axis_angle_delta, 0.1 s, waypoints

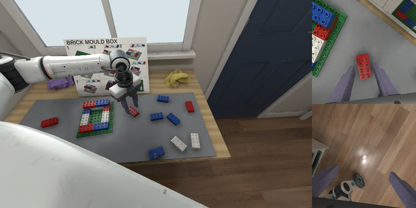R 271 -500 121, 0 0 -100, -71 -71 0, 128. L 433 280 46, 0 0 -100, 94 -34 0, 45. Base. Head 22 51. Camera 141 29 530, 58 24 -78, 38 -93 0

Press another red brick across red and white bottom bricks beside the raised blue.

right position: 0.0 0.0 0.0; rotation: -0.15 0.21 -0.97 0.5
left position: -0.1 0.1 -1.8; rotation: -0.54 -0.72 0.43 0.4
base: 0.0 0.0 0.0
head: -1.0 -0.2
